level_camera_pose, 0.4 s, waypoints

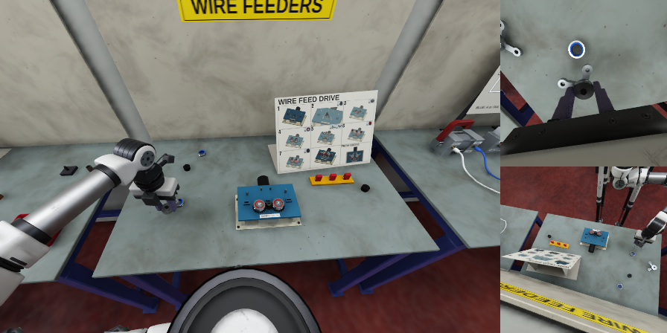R -262 516 313, -1 100 0, 100 1 -5, 36. Base. Head -4 47. Camera 599, 0 73 69, 100 0 0
R434629328499600500600501495036 B500500500 E500500

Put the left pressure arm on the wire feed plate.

R471622334500600500600500501026
